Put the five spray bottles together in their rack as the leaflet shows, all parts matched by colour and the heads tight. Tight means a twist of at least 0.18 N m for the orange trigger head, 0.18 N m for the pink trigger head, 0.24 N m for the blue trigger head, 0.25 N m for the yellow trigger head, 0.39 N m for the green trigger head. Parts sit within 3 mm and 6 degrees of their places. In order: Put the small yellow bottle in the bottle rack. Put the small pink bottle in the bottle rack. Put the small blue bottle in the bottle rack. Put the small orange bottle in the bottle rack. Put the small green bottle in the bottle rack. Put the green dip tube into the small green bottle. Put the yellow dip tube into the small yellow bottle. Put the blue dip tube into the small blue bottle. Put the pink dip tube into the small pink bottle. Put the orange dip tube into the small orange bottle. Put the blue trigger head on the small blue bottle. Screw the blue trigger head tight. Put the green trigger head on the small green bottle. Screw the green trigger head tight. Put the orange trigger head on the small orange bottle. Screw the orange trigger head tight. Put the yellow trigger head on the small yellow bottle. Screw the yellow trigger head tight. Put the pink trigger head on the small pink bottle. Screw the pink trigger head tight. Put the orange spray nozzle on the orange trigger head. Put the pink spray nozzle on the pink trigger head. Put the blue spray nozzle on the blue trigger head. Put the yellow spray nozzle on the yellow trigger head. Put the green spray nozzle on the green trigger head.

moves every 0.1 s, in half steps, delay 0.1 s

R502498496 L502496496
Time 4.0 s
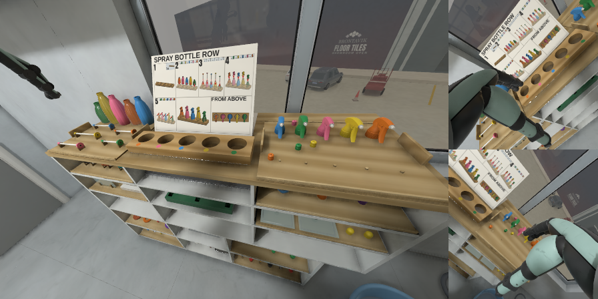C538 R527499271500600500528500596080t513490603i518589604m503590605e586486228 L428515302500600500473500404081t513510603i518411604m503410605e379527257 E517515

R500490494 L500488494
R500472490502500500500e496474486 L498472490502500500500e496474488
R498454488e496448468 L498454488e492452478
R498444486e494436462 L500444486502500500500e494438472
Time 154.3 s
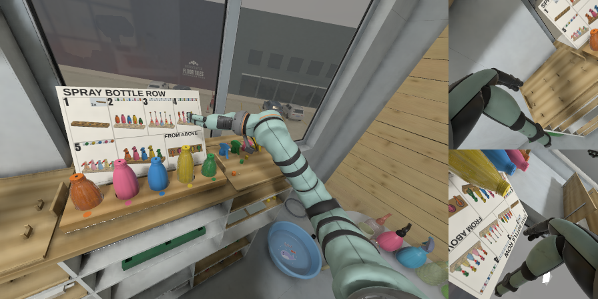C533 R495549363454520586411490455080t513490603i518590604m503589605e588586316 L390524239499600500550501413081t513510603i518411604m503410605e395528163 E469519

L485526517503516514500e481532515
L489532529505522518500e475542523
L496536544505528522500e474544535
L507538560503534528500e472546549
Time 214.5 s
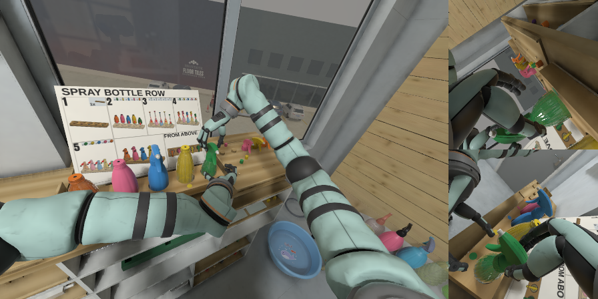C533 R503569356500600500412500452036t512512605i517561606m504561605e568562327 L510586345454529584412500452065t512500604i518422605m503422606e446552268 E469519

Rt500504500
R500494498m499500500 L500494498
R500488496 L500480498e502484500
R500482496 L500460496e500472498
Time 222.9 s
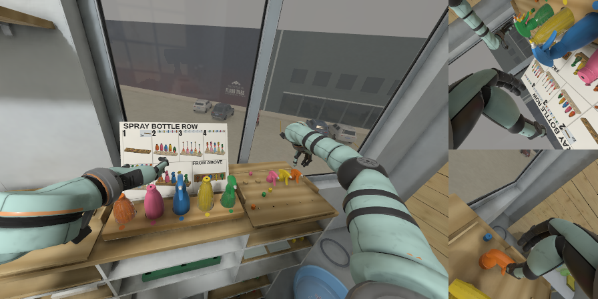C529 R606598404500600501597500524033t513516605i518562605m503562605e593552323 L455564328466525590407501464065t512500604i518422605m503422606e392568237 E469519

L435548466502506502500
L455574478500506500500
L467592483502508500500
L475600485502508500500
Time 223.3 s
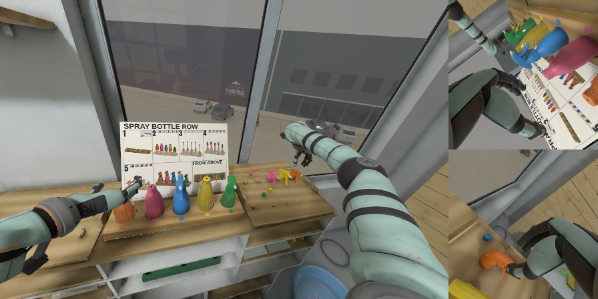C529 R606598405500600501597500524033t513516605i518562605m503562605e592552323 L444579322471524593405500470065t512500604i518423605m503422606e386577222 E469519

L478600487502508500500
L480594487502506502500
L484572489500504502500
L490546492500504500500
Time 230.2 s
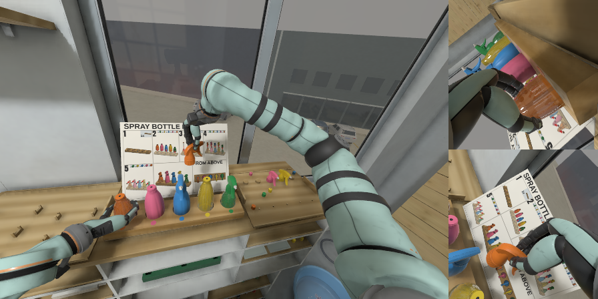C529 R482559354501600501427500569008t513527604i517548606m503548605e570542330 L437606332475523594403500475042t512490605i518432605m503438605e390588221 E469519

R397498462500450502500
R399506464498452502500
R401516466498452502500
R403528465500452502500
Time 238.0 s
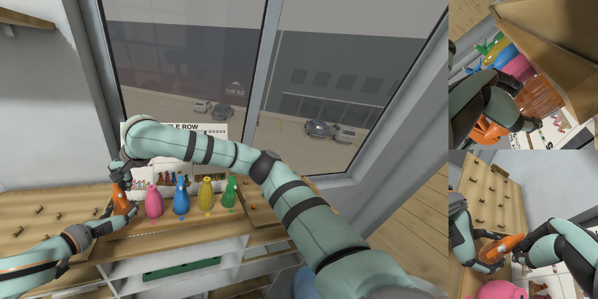C529 R443583327500600501407500536000t513534604i518542605m503541605e535557330 L437605332475522594403500475041t512490605i518433605m503439605e390588221 E469519

R443500484498480500500t503523489i498484492m501493496
R442500506498480500500t503521490
R453500530500480500500
R468498545502480502500
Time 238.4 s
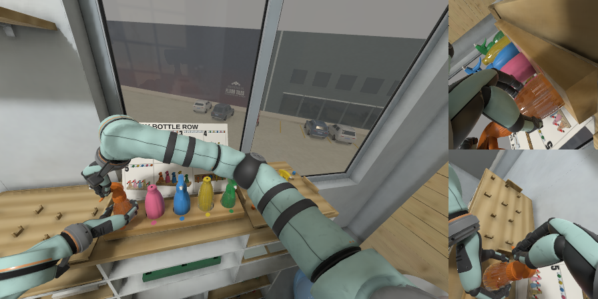C529 R431583325501600500402501521000t513538603i518541605m505538603e523559326 L437605332475522594403500475041t512490605i518433605m503439605e390588221 E469519

R488498554500480502500t502512495i499489495m499498499
R510498558500480502500t500503498i500495498m499501500
R534498551502482502500t499499499i499499499m499501501
R551498536502482502500t499499500i497501500m499501501
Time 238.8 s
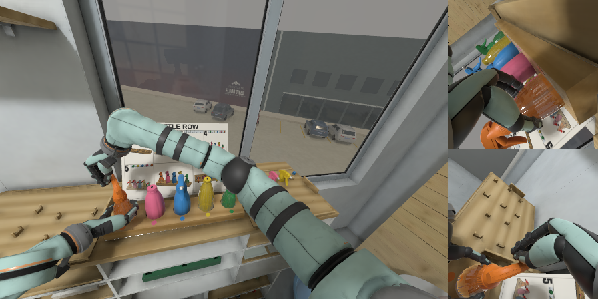C529 R428583336500600500400500508000t513538603i521540605m504540604e521560324 L437605332475523594403500475041t512490605i518433605m503439606e390588221 E469519

R560498512500480500500
R562498490500480500500i499498500
R553498468500480500500
R538498455500480500500
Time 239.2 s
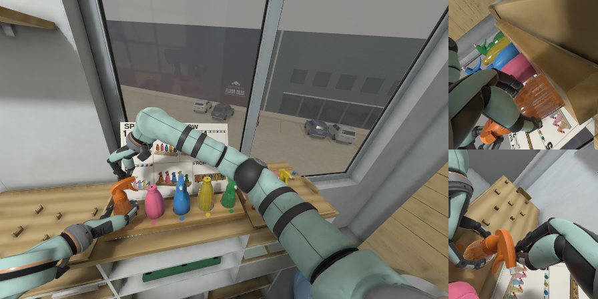C529 R440584340500600501400500493000t512536603i519543606m503540605e531563328 L437606332475523594403500475041t512490605i518433605m503439606e390588221 E469519

R520498451500484498500t501506498i499494498m501499499
R504498454498486498500t502515494i498488495m501496498
R493498460498488498500t503521489i498484492m501494496
R489496470498490500500t503520490
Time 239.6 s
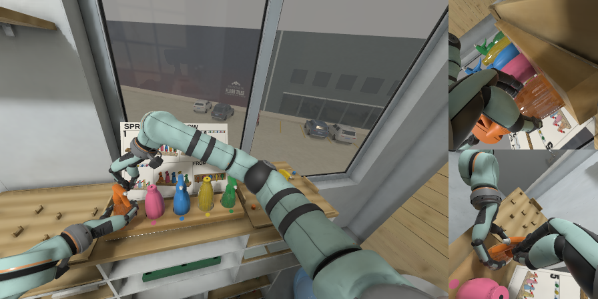C529 R445584330500600501402500480000t512537603i519541605m503540605e536565330 L437606332475523594403500475041t512490605i518433605m503439606e390588221 E469519

R495488484500492500500i498487493
R502478498500496500500t505517492
R502470504t503505497i501500499m500504500
R496468504t501483502i502519503m499518502
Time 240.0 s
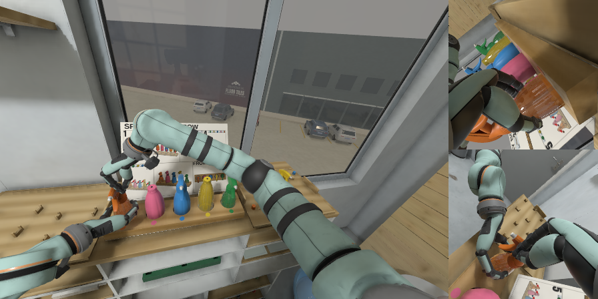C529 R444581327500600500403500475000t510540602i517539604m503541604e533562329 L437606332475523594403500475041t512490605i518433605m503439605e390588221 E469519

R486480506t501469502i503531502m499523502
R480494513t501470502i503525501m500522501
R479498515i500515499m501514499
R479500515t500493500m501507499
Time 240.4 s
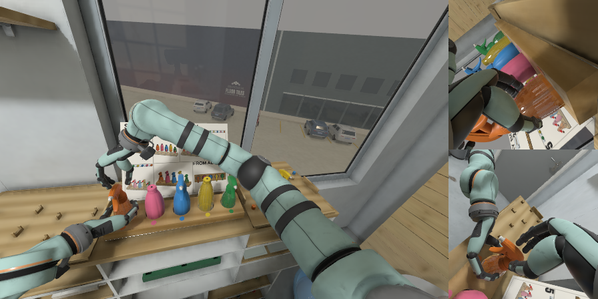C529 R440578329500600500403500475040t512513604i520567606m502565606e529560328 L437606332475523594403500475041t512490605i518433605m503439605e390588221 E469519

R480500513i498501499
R486500508
R494498504t501501501i499499500
hold
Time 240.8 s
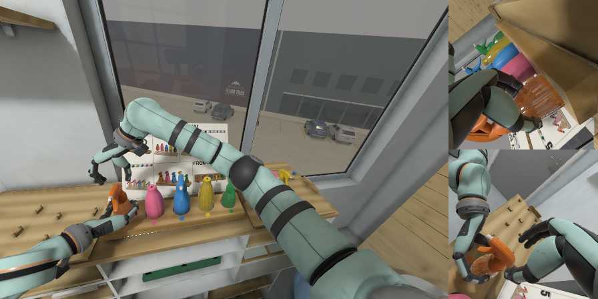C529 R436578332500600500403500475047t512509604i519569605m503569605e525559326 L437606332475523594403500475041t512490605i518433605m503439605e390588221 E469519

Rt501501500
hold
R504498496500502500500 Lt505467491i500519497m500510497
R506502488500514500500 Lt507453480i499530491m501516494
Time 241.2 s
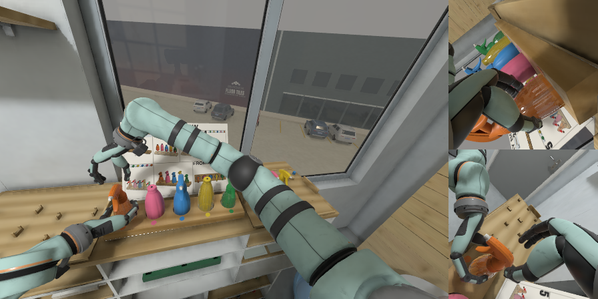C529 R436578332500600500403500475046t512510604i518569606m503569605e525559326 L437606332475523594403500475041t512490605i518433605m503439605e390588221 E469519

R505506482500530500500 Lt507450476i499533489m501517493
R505514480500544500500 Lt508449474i499535487m501521492
R505520482500554500500t500503500i500497500m500497500
R506518490500552500500t500505500i500495500m500495500 Li499536487
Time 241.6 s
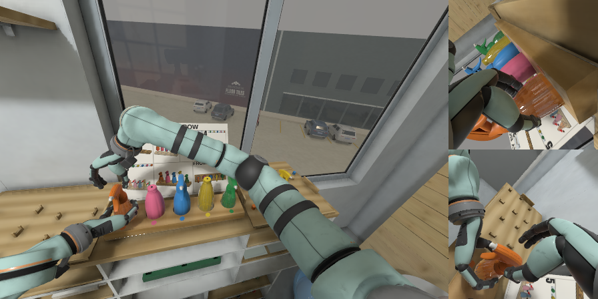C529 R437582328500600500400500507045t513511604i518568606m503569605e530560329 L437605332475522594403500475036t510486604i522434605m502442605e390588221 E469519

R502512498500546500500t500505500m500495500
R498504500500540500500t500504500i500495500m500495500
R498498498500536500500t500505499i500495499m500498499
R500496498500534500500t502522495i499485496m500493498
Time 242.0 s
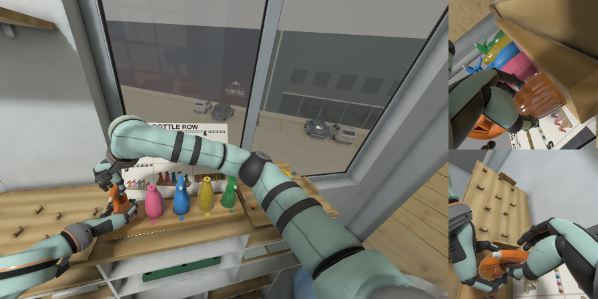C529 R437584328500600500406500535034t513516604i518562606m503563605e531558329 L437605332475522594403501475035t509486604i522434605m502442605e390588222 E469519

R502496500500532500500t500502500i500497500m500499500
R500496500500524500500t501510498i500493499m500495499 Lt512451474m502517493
R500496498500516500500t500508498i500495499m501494499
R500498498500510500500t500502499i500499499m500497499
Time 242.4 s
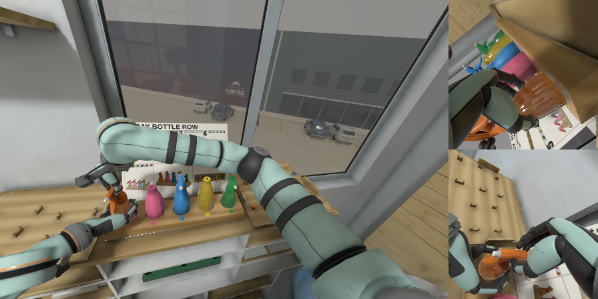C529 R437584328500600500417500555018t513526603i518552604m503561605e529554328 L437605332475522594403501475035t509486604i522434605m502442605e390588222 E469519

Rt500497501i500502501m500496500
Rt500496501 Lt513451474
Ri500502501m500497500 Li495536486
R502496498500502500500t500501500i500500501m500497499
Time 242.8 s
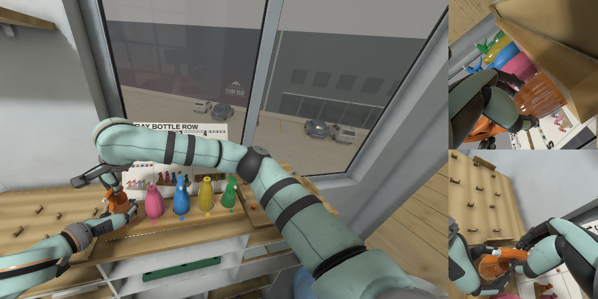C529 R436584328500600500418500557022t513523604i518554605m503560605e528553328 L437605332475522594403500475035t509486604i522434605m502442605e390588222 E469519

R500498498500514500500t500501500
R500498498500524500500t500495501i500507501m500501500
R498496500500528500500t500494501i500507500 Lt514451473
R498496500502524500500t501494501
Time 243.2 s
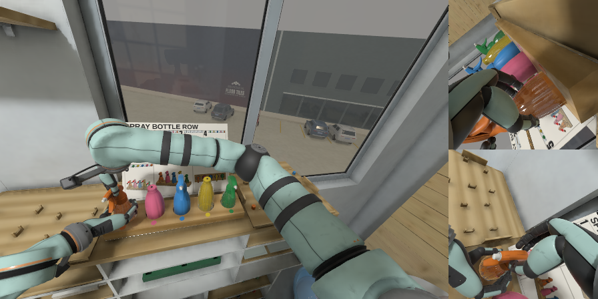C529 R436584328500600500427500568029t512519604i518559606m504562605e526551327 L437605332475522594403500475035t510486604i519435605m502442605e390588222 E469519

Rt501498500
hold
L502498500500500500500
hold
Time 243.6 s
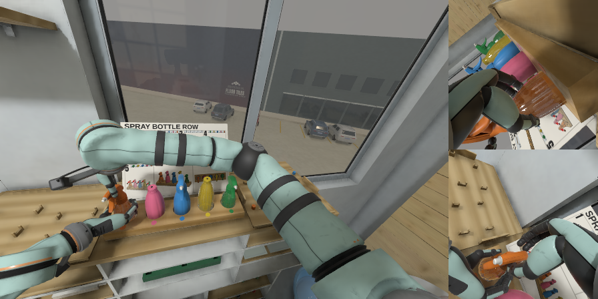C529 R436584328500600500431500572032t512517605i518561605m504562605e525550326 L437605332475522594403500475035t511486604i519435605m502442605e390588222 E469519

hold
hold
hold
R500498500500514500500
R498498500500526500500m500498500
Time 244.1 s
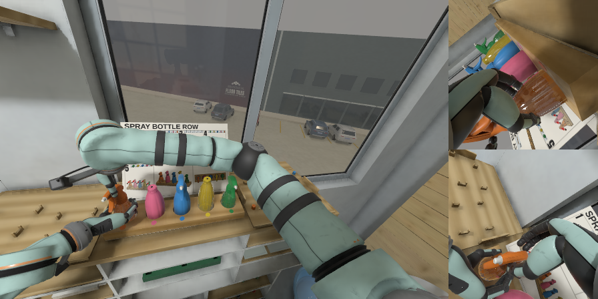C529 R435584328500600500434500575032t513517604i518561605m504562605e524549325 L436604332475522594403499475034t513485604i518435605m502442605e390587222 E469519

R498496500500530500500t500501500
R498496500500530500500m500498499
R498498500500530500500
R500498500500528500500m499498499
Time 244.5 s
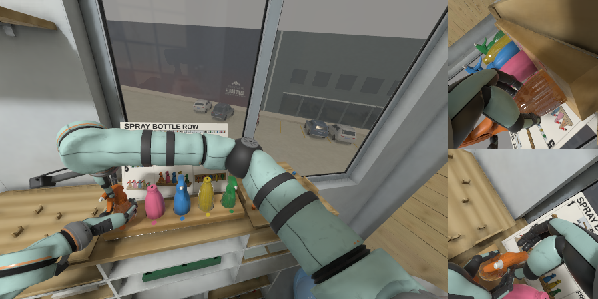C529 R434584328500600500452500588033t510516605i518561605m504562605e519546323 L436604332475522594403499475034t513485604i518435605m502442605e390587222 E469519

R500496500502518500500t503503500
Rt504504500
Rt505504500
Rt506505500
R502498498500502500500m499497500
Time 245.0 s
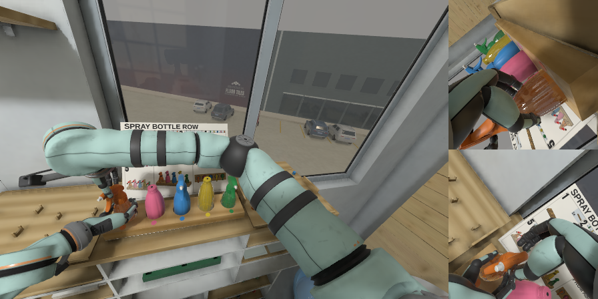C529 R434584328500600501459499591034t509515605i518561605m504562605e518545322 L437604332476522595403499475034t513485604i518435605m502442605e390587222 E469519

R502498500500514500500t507505499
R500498500500526500500t507506499m499496499
R498498500500530500500
R498498502500532500500t508506500
